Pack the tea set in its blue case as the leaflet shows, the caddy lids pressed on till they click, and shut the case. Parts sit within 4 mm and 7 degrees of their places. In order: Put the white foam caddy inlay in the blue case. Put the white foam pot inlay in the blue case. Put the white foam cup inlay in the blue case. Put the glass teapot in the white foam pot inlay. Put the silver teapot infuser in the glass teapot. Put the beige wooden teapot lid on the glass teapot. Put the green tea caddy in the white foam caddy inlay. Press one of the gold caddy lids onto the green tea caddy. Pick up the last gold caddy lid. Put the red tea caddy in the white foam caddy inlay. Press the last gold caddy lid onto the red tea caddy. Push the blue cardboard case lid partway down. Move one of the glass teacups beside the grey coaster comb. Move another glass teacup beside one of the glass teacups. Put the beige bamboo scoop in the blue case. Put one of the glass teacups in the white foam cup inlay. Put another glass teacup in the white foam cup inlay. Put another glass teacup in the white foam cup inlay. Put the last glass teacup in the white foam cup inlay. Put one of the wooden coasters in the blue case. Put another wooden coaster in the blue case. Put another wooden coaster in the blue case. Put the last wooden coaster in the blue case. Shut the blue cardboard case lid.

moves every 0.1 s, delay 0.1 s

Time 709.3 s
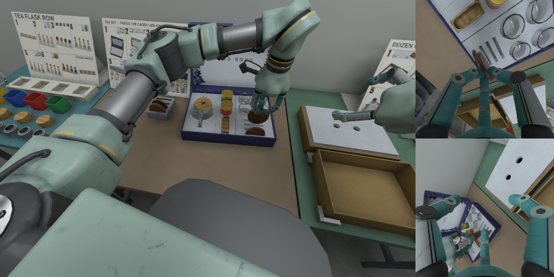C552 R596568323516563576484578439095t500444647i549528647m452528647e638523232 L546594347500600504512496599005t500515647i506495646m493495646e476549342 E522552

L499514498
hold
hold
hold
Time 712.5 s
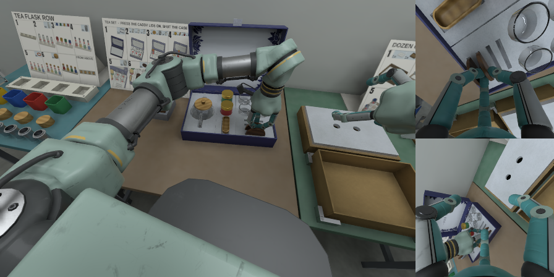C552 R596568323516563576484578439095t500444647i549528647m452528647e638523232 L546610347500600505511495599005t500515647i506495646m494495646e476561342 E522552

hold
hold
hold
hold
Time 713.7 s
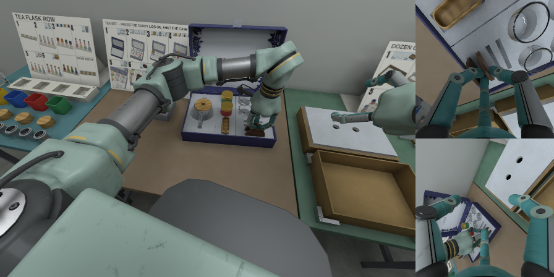C552 R596569323516563576484578439095t500444647i549528647m452528647e638524232 L546611347500600505511495599008t500518647i507495646m492495646e476562341 E522552

Lt500501500m497498501
Lt500498500i502498501
Lt500497500
hold
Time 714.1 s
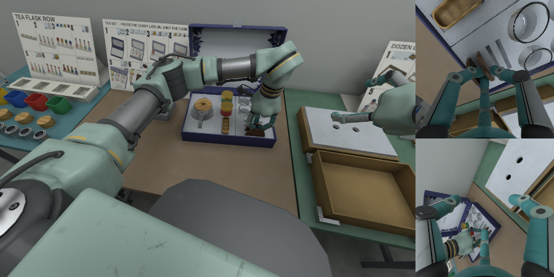C552 R596569323516563576484578439095t500444647i549528647m452528647e638524232 L546611347500600505511495599012t500519647i509494646m490494645e476562341 E522552

Li502497501m498498501
hold
Li502497501
Lm499498500
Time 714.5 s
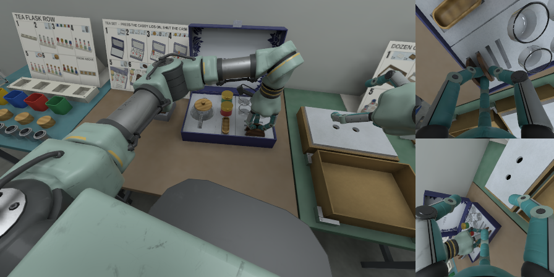C552 R596569323516563576484578439095t500444647i549528647m452528647e638524232 L546611347500600505511495599012t500517647i510494646m489493646e476562341 E522552

L498497499m500498500
L498489499
L498480499
L498474499
L499473499i503499500m498500500
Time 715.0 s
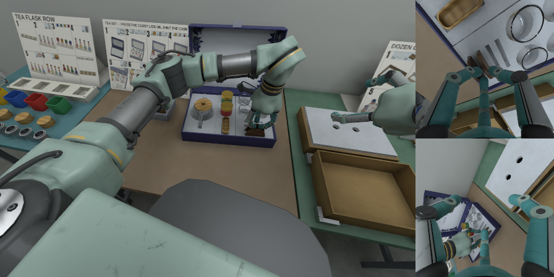C552 R596569323516563576484578439095t500444647i549528647m452528647e638524232 L546607347500600505511495599014t500517647i511492647m489492646e476560342 E522552

L499477500i503500500
L499482500m498500501
L498489500
Lm499500500
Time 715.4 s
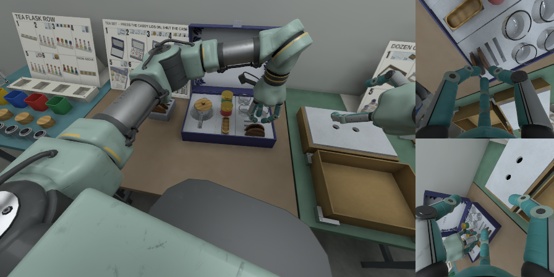C552 R596569323516563576484578439095t500444647i549528647m452528647e638524232 L546600347500600505511495599017t500517647i514491647m487492646e477554342 E522552

hold
L499498499m499500500
hold
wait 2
L488496501499501500500t500502499i503499500m497499500
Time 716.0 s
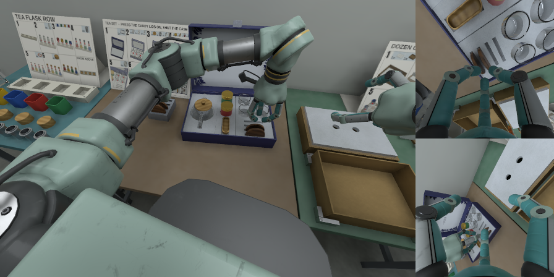C552 R596569323516563576484578439095t500444647i549528647m452528647e638524232 L546599347500600505511495599017t500517647i514492647m486492647e477553342 E522552

L477494503498502500500
L462490506497503500500m498499500
L452488506496504500500t500501500
L446487507496505500500
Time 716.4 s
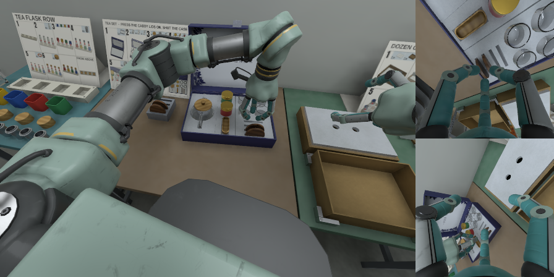C552 R596569323516563576484578439095t500444647i549528647m452528647e638524232 L538597348500600503513497599022t500519646i516491647m483491647e471552343 E522552

L445487507495505500500
L445487509496505500500e452496502
L446489512496504500500
L446493515
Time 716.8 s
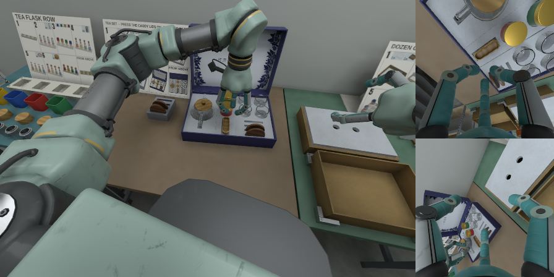C552 R596569323516563576484578439095t500444647i549528647m452528647e638524232 L520594351500600498519502598023t500519646i517490647m483491647e454550345 E522552

L447497519
L447498521
L448499522
L448498522
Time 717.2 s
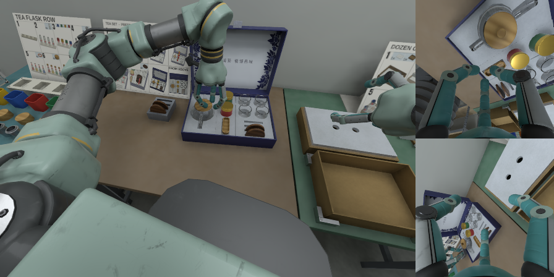C552 R596570323516563576484578439095t500444647i549528647m452528647e638524232 L503593357500600496521503598023t500519646i517490647m483491647e438550344 E522552

L449498523
L449498523
L449499522
L448501522
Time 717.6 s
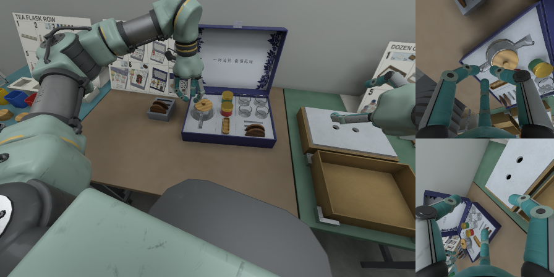C552 R596569323516563576484578439095t500444647i549528647m452528647e639524232 L486593366501600496521504598023t500519646i517490647m483491647e424548340 E522552

L448502522
L449505522
L449507522
L450510522
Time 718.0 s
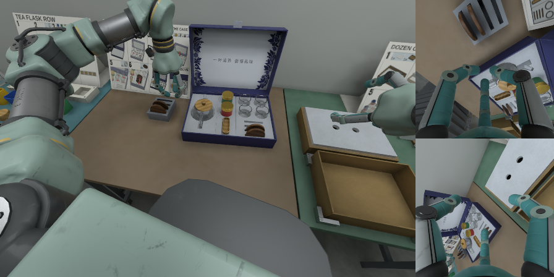C552 R596569323516563576484578439095t500444647i549528647m452528647e639524232 L469594373500600496521504598023t500519646i517490647m483491647e413547336 E522552

L452512522
L460519518
L470524513
L483525507
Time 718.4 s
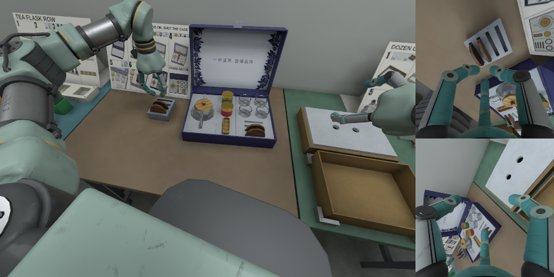C552 R596569323516563576484578439095t500444647i549528647m452528647e639524232 L454599381501600496521504598023t500519646i517490647m483491647e406548332 E522552

L492521503
L498513501
hold
hold
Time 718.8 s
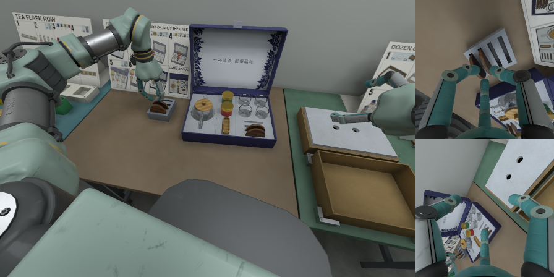C552 R596569323516563576484578439095t500444647i549528647m452528647e639524232 L450606382500600496521504598023t500519646i517490647m483491647e404552331 E522552

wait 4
L502498498
hold
hold
hold
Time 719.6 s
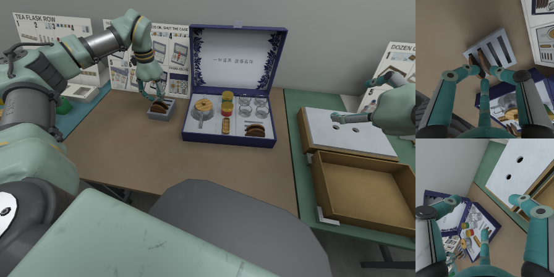C552 R596569323516563576484578439095t500444647i549528647m452528647e639524232 L451607382500600496521504598023t500519646i517490647m483491647e404552331 E522552

L500499498
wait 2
L500500499500501501500
L501502499
L501504499
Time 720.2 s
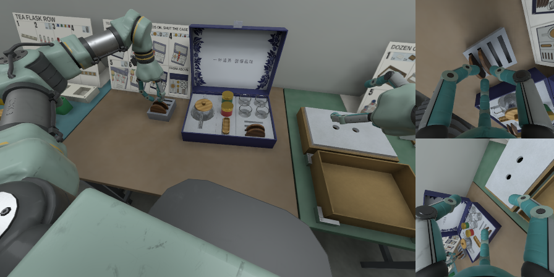C552 R596569323516563576484578439095t500444647i549528647m452528647e639524232 L451607382500600496521504598023t500519646i517490647m483491647e404552331 E522552

L501506499
L500506499
L500506499
L500505499
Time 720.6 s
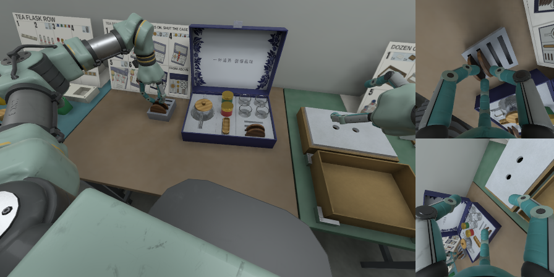C552 R596569323516563576484578439095t500444647i549528647m452528647e639524232 L451609382499600496521504598023t500519646i517490647m483491647e405553331 E522552

L500505499
L500504499
L500504499
L500503499
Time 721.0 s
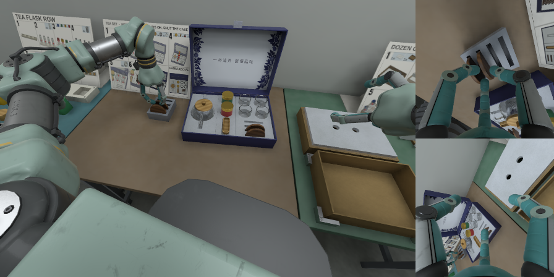C552 R596569323516563576484578439095t500444647i549528647m452528647e639524232 L451611382499600496521504598023t500519646i517490647m483491647e405554331 E522552

hold
L501501498
hold
hold
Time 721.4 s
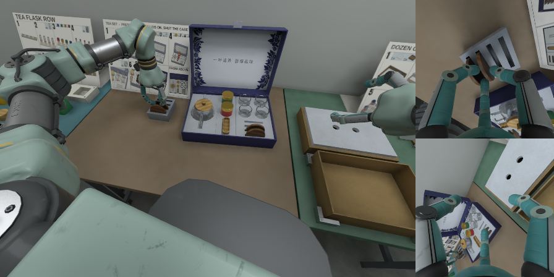C552 R596569323516563576484578439095t500444647i549528647m452528647e639524232 L451612382499600496521504598023t500519646i517490647m483491647e405555331 E522552

hold
Lt500499500i498501500m501501500
Lt500496500i496502500m504502500
Li496502500
Lt500496500i495503500m505502500
Lt500496500i495503500m505503500
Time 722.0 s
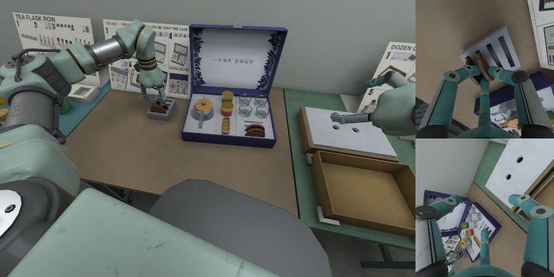C552 R596569323516563576484578439095t500444647i549528647m452528647e639524232 L451613382499600496521504598016t500516646i514492647m486492647e405555331 E522552

Lt500500501i495503500
Lt500501500i500500499m505503500
Li501500499m505504499
Lm505504499
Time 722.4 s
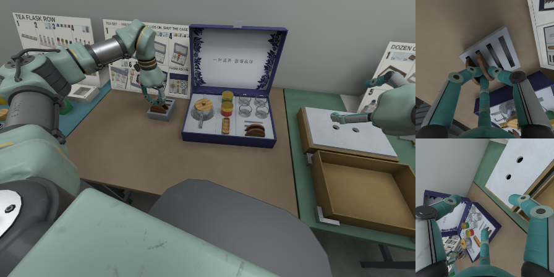C552 R596569323516563576484578439095t500444647i549528647m452528647e639524232 L451613382499600496521504598011t500516647i510494647m490494647e405555331 E522552

Lt500494498i495503498m503503497
Lt500490496i490506496m506504495
Li490506496m506505496
Li494505497m505506496
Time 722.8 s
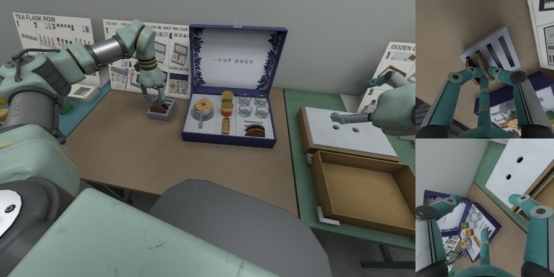C552 R596569323516563576484578439095t500444647i549528647m452528647e639524232 L451613382499600496521504598006t500515647i508494646m494495646e405555331 E522552

L500497499t500493497i496505497
L500495499
L500491499
L500488499
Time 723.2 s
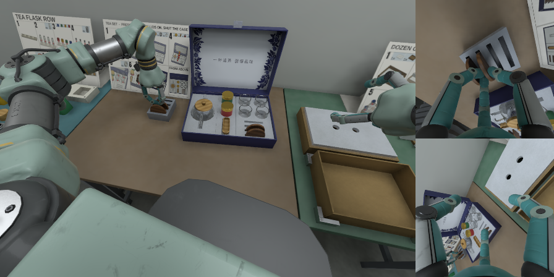C552 R596569323516563576484578439095t500444647i549528647m452528647e639524232 L451612382499600496521504598005t500515647i507495646m494495646e405555331 E522552

L500485499
L500482499
L500478499i496506497m504506497
L500473499
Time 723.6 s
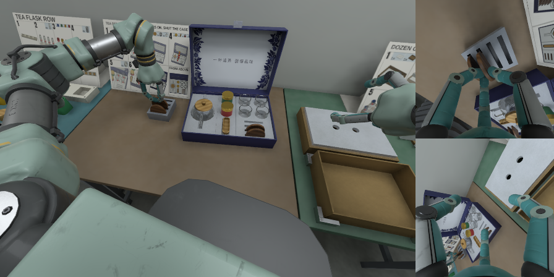C552 R596569323516563576484578439095t500444647i549528647m452528647e639524232 L451608382499600496521504598005t500515647i507495646m494495646e405553331 E522552

L500467498
L503458497
L508453495501500501500e509480504
L521458488502498500500t500492496i497506497m503506497
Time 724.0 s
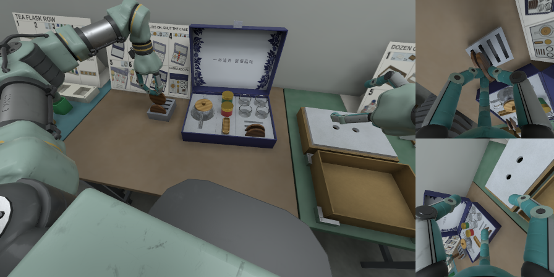C552 R596569323516563576484578439095t500444647i549528647m452528647e639524232 L451598382499600496521504598005t500515647i507495646m494496646e405548331 E522552

L533469482503497500500
L542480477503496500500
L546488475504496500500
L549492473504496500500
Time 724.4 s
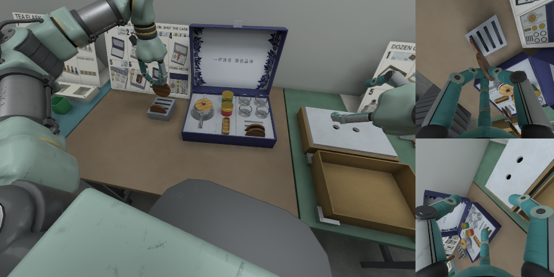C552 R596569323516563576484578439095t500444647i549528647m452528647e639524232 L460586378499600499519501598005t500515647i507496645m493496646e409543333 E522552

L550494473504496499500
L551494474503497499500
L551495475503497499500
L552496479i498506497
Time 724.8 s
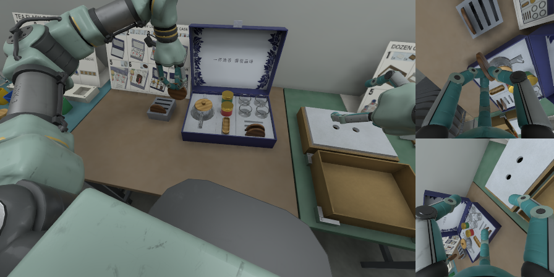C552 R596569323516563576484578439095t500444647i549528647m452528647e639524232 L477584369499600504514496599005t500515647i507496645m493496646e416543337 E522552

L553497483
L554497486
L554498487
L554499488
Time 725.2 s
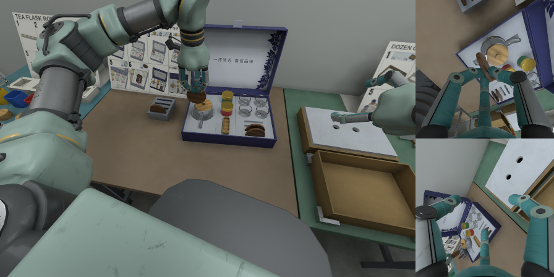C552 R596569323516563576484578439095t500444647i549528647m452528647e639524232 L495584363500600506512494599005t500515647i507496645m494496646e429543342 E522552

L554499488
L554499488
L555499488e554503503
L555498489501499499500
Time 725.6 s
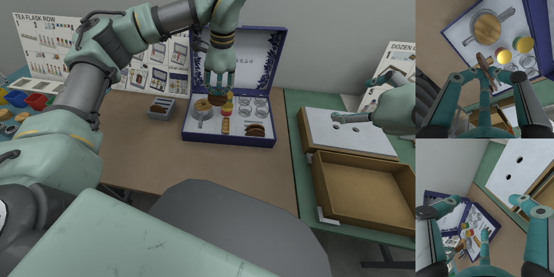C552 R596569323516563576484578439095t500444647i549528647m452528647e638524232 L513584359500600505512495599005t500515647i507496645m494496646e446542344 E522552

L554499489
L553502489
L551509489
L545520488
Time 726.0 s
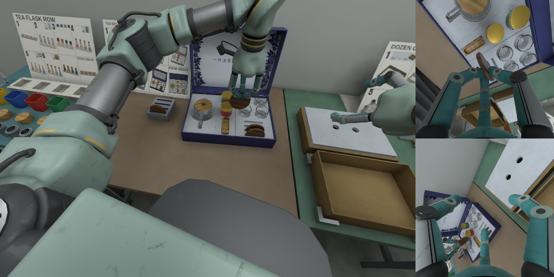C552 R596570323516563576484578439095t500444647i549528647m452528647e638524232 L532584356500600506512494599005t500515647i507496645m494496646e464543344 E522552

L535530489
L522537492
L511537495i494504497m506504496
L503531497
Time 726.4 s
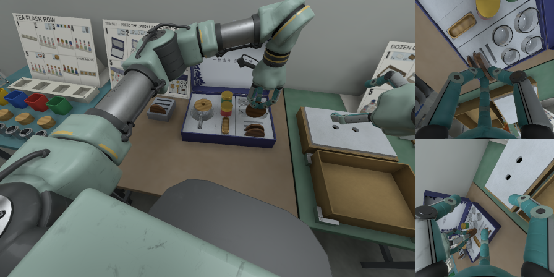C552 R596570323516563576484578439095t500444647i549528647m452528647e638524232 L545593353500600506512494599005t500515647i507496645m494496646e476548342 E522552

L500522498
L499512499
hold
hold
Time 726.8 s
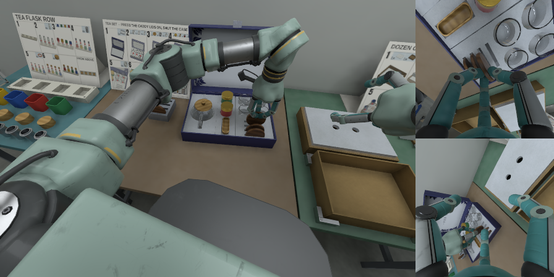C552 R596569323516563576484578439095t500444647i549528647m452528647e638524232 L546602352500600506512494599005t500515647i507495645m494495645e477554342 E522552

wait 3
L498499499
L497499499
hold
hold
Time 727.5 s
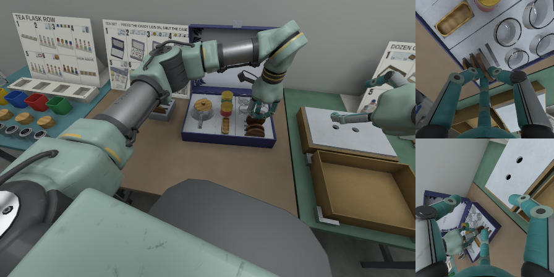C552 R596569323516563576484578439095t500444647i549528647m452528647e638524232 L546603352500600506512494599005t500515647i507495645m494495645e477555342 E522552

L498498500
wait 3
L499499499500501500500
L500500499
L501500499
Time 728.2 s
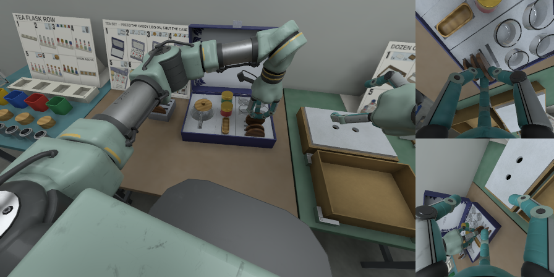C552 R596569323516563576484578439095t500444647i549528647m452528647e638524232 L546602352500600506512494599005t500515647i507495645m494495645e476555342 E522552

L500501499e505505499
L500503499
L499504499
L499505499
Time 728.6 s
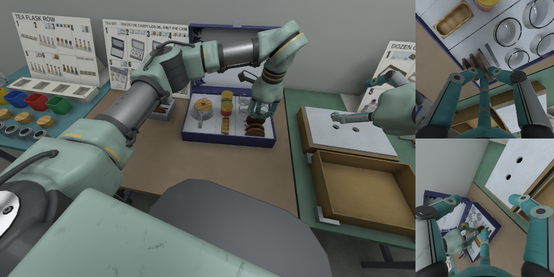C552 R596569323516563576484578439095t500444647i549528647m452528647e638524232 L546603352500600506512494599005t500515647i507495645m494495645e477555342 E522552

L499505500
L499506500
L499506500
L499506499e501499500
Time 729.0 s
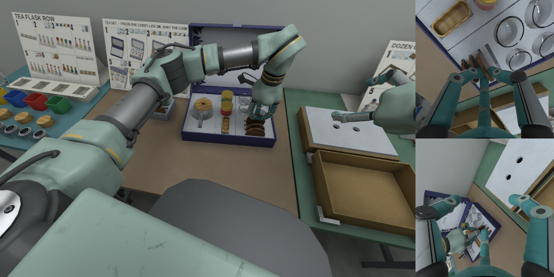C552 R596569323516563576484578439095t500444647i549528647m452528647e638523232 L547605352500600506512494599005t500515647i507495645m494495645e477557342 E522552

L499506499
L499506499
L499506499
L498507499
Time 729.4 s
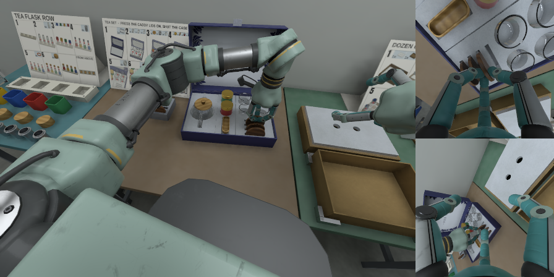C552 R596568323516563576484578439095t500444647i549528647m452528647e638523232 L547607352500600506512494599005t500515647i507495645m494495645e477556342 E522552

L498506499
L498505500
L499504500
L499503499
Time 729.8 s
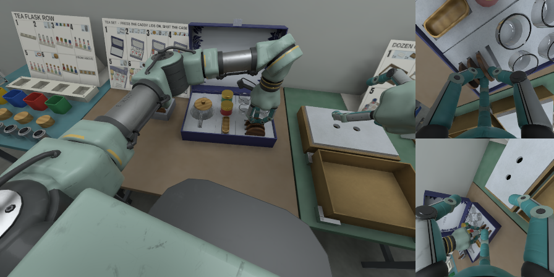C552 R596568323516563576484578439095t500444647i549528647m452528647e638523232 L547609352500600506513494599005t500515647i507495645m494495645e477558342 E522552

L499503499
L498502499
L498498499
hold
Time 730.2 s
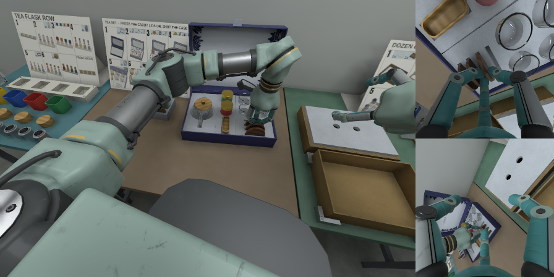C552 R596568323516563576484578439095t500444647i549528647m452528647e638523232 L547610352500600506512494599004t500515647i507495645m494496645e477559342 E522552

hold
hold
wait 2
L499499499t500496498i497503498m503502498
Lt500499500i499500500m501500500
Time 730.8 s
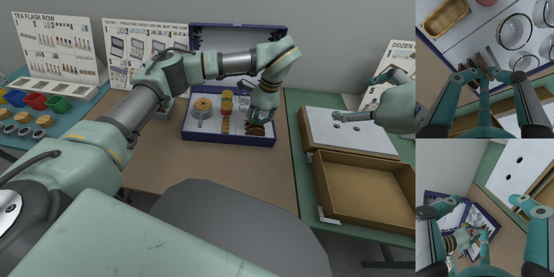C552 R596568323516563576484578439095t500444647i549528647m452528647e638523232 L547610352500600506512494599005t500515647i507495645m494496645e476558342 E522552

Lt500501500i501499500m499499500
Lt500502500i503499500m498499500
Lt500502500i503499500m497498500
Li502499500
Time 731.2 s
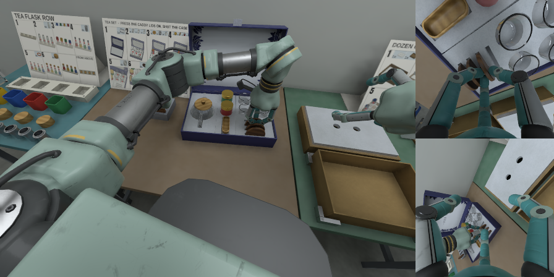C552 R596568323516563576484578439095t500444647i549528647m452528647e638523232 L547610352500600506512494599008t500518647i508494645m493495645e477558342 E522552

Lt500501499
hold
Lt500500499m498498501
Lt500498500
Li501499500m498497501
Lm497497501
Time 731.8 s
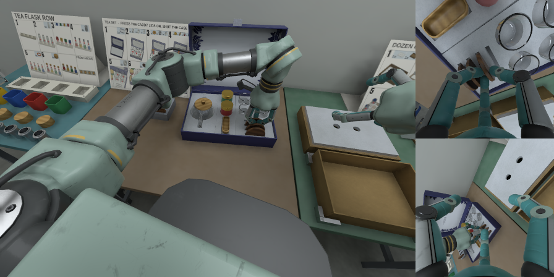C552 R596568323516563576484578439095t500444647i549528647m452528647e638523232 L547610352500600506512494599010t500518646i509494645m492495645e477558342 E522552

hold
Lt500499500i500499500
L498498499
L498491499t500499500m498497501
L499483498
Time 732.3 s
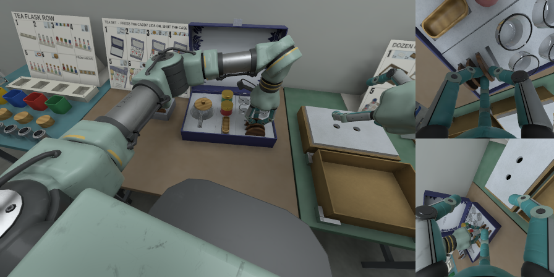C552 R596568323516563576484578439095t500444647i549528647m452528647e638523232 L547610352500600506512494599011t500517647i510494645m490494645e477558342 E522552

L499475499m499497501
L499472499i502499501m499499501
L499475500i503499501m498500500
L499480500i504499501m498500500
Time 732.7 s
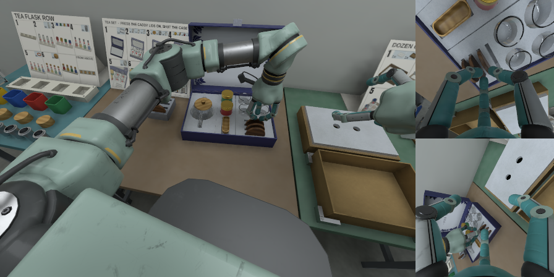C552 R596568323516563576484578439095t500444647i549528647m452528647e638523232 L547602352500600506512494599013t500516647i510493645m489491646e477554342 E522552

L498488499m498500500
hold
hold
hold
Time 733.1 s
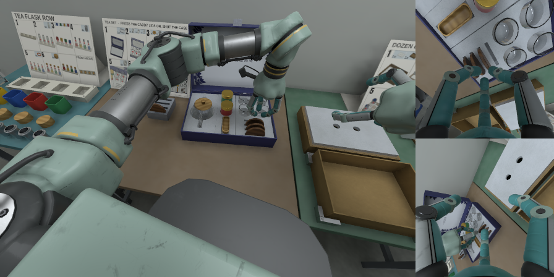C552 R596568323516563576484578439095t500444647i549528647m452528647e638523232 L547599352500600506512494599016t500516647i514492646m487492646e477550342 E522552

L489496499499501500500t500503500i503499500m497499500
L477493499498502500500
L462489499497503500500
L452487498496504500500
L446485498495504501500
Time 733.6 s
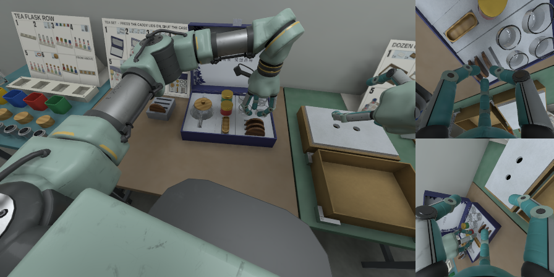C552 R596568323516563576484578439095t500444647i549528647m452528647e638523232 L541597352500600504514496599022t500519647i516491646m484491646e471549343 E522552

L445485499495505501500
L445487502495504501500
L445489505496503501500e453497500
L446493511497502501500
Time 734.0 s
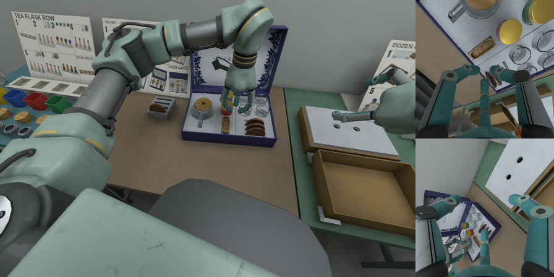C552 R596568323516563576484578439095t500444647i549528647m452528647e638523232 L523593352500600499519501598022t500519647i517491646m484491646e454547345 E522552

L447495516
L448499519
L449499521
L449499522
